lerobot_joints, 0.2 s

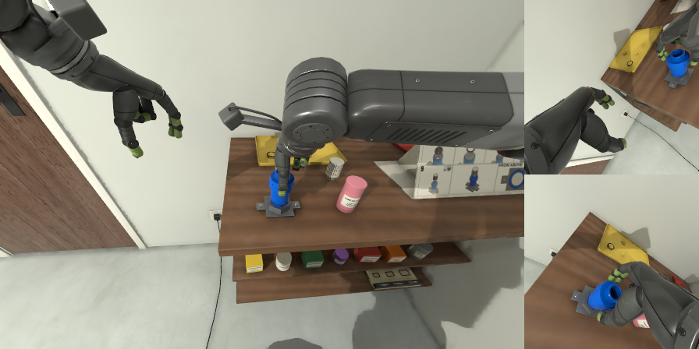R joints 141 33 -101 111 83 -87 89, 530 -106 938, 0 0 -100, 98 -22 0, 66, tips 15 6 125, 24 87 125, 7 88 126, -10 40 66, -21 39 60. L joints 116 37 -54 95 83 -98 27, 552 141 1033, 0 0 -100, -87 50 0, 70, tips 15 -5 125, 24 -89 126, 6 -90 125, -10 -40 66, -21 -39 59. Torso joints 115. Base. Head -8 22. Camera 231 -12 1192, 78 -12 -62, -13 -99 4
{"right_j1.pos": 141.4, "right_j2.pos": 33.1, "right_j3.pos": -101.2, "right_j4.pos": 111.2, "right_j5.pos": 83.1, "right_j6.pos": -86.7, "right_j7.pos": 89.0, "right_grip.pos": 69, "right_thumb_x.pos": 14.6, "right_thumb_y.pos": 6.3, "right_thumb_z.pos": 124.5, "right_index_x.pos": 24.0, "right_index_y.pos": 86.7, "right_index_z.pos": 125.4, "right_middle_x.pos": 6.7, "right_middle_y.pos": 87.7, "right_middle_z.pos": 125.8, "right_ring_x.pos": -9.7, "right_ring_y.pos": 40.5, "right_ring_z.pos": 66.0, "right_little_x.pos": -21.4, "right_little_y.pos": 38.9, "right_little_z.pos": 59.6, "left_j1.pos": 115.8, "left_j2.pos": 36.7, "left_j3.pos": -54.2, "left_j4.pos": 95.0, "left_j5.pos": 83.4, "left_j6.pos": -98.2, "left_j7.pos": 27.3, "left_grip.pos": 73, "left_thumb_x.pos": 15.0, "left_thumb_y.pos": -4.7, "left_thumb_z.pos": 124.6, "left_index_x.pos": 23.6, "left_index_y.pos": -89.0, "left_index_z.pos": 125.6, "left_middle_x.pos": 6.3, "left_middle_y.pos": -89.7, "left_middle_z.pos": 125.3, "left_ring_x.pos": -9.8, "left_ring_y.pos": -39.9, "left_ring_z.pos": 66.4, "left_little_x.pos": -21.5, "left_little_y.pos": -39.1, "left_little_z.pos": 59.3, "t1.pos": 114.7, "forward.pos": 0.0, "left.pos": 0.0, "turn_left.pos": 0.0, "pan.pos": -7.6, "tilt.pos": 22.1}

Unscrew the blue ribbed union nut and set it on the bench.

{"right_j1.pos": 143.4, "right_j2.pos": 27.2, "right_j3.pos": -103.5, "right_j4.pos": 107.5, "right_j5.pos": 86.5, "right_j6.pos": -94.5, "right_j7.pos": 103.7, "right_grip.pos": 69, "right_thumb_x.pos": 14.6, "right_thumb_y.pos": 6.6, "right_thumb_z.pos": 124.5, "right_index_x.pos": 24.0, "right_index_y.pos": 86.1, "right_index_z.pos": 125.3, "right_middle_x.pos": 6.7, "right_middle_y.pos": 87.8, "right_middle_z.pos": 125.8, "right_ring_x.pos": -9.7, "right_ring_y.pos": 40.4, "right_ring_z.pos": 65.8, "right_little_x.pos": -21.1, "right_little_y.pos": 39.1, "right_little_z.pos": 59.1, "left_j1.pos": 116.2, "left_j2.pos": 36.7, "left_j3.pos": -54.1, "left_j4.pos": 94.9, "left_j5.pos": 83.5, "left_j6.pos": -98.4, "left_j7.pos": 27.3, "left_grip.pos": 73, "left_thumb_x.pos": 15.2, "left_thumb_y.pos": -4.3, "left_thumb_z.pos": 124.6, "left_index_x.pos": 23.6, "left_index_y.pos": -89.4, "left_index_z.pos": 125.7, "left_middle_x.pos": 6.3, "left_middle_y.pos": -90.2, "left_middle_z.pos": 125.3, "left_ring_x.pos": -9.8, "left_ring_y.pos": -39.5, "left_ring_z.pos": 66.1, "left_little_x.pos": -21.3, "left_little_y.pos": -38.4, "left_little_z.pos": 59.5, "t1.pos": 113.3, "forward.pos": 0.0, "left.pos": 0.0, "turn_left.pos": 0.0, "pan.pos": -7.6, "tilt.pos": 22.1}
